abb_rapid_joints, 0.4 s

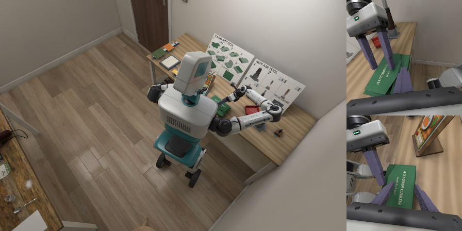R joints 100 48 -118 101 -57 51 -36, 442 -124 59, -8 51 -86, 93 -27 -25, 72. L joints 37 27 -56 115 -112 62 -25, 361 -89 58, 1 -77 -64, -100 -1 0, 0. Torso joints 316. Base. Camera -552 -260 1365, 44 27 -85, 51 -86 -1
T_ROB_R: MoveAbsJ [100.0,47.9,-118.1,100.6,-57.0,50.8,-35.6], vmax, fine, tool0;
T_ROB_R: g_MoveTo 72.4;
T_ROB_L: MoveAbsJ [36.6,27.0,-56.4,114.8,-112.2,62.4,-25.0], vmax, fine, tool0;
T_ROB_L: g_MoveTo 0.0;
Set_torso [316.0];
Set_base [0.0,0.0,0.0];

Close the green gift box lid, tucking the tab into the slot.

T_ROB_R: MoveAbsJ [99.6,47.6,-117.7,99.8,-56.1,51.6,-36.1], vmax, fine, tool0;
T_ROB_R: g_MoveTo 72.2;
T_ROB_L: MoveAbsJ [42.4,24.1,-56.8,103.7,-97.5,68.0,-43.6], vmax, fine, tool0;
Set_base [-0.1,0.1,0.0];
